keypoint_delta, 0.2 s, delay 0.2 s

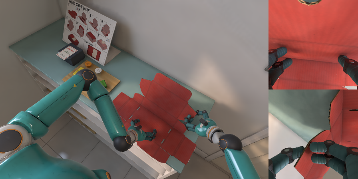R 317 694 328, -24 63 74, -79 32 -53, 7, tips 0 -21 134, 12 3 127, -12 3 130. L 115 804 312, 51 67 54, -77 7 64, 90, tips 0 55 145, 12 -56 146, -12 -48 147. Base. Camera 1645, 5 82 56, 100 -7 0

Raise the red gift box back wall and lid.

R485466437531512504479537454t500487497i500525503m500526501 L504488507525506466462512521t500488501i500515500m500506500 B500500500
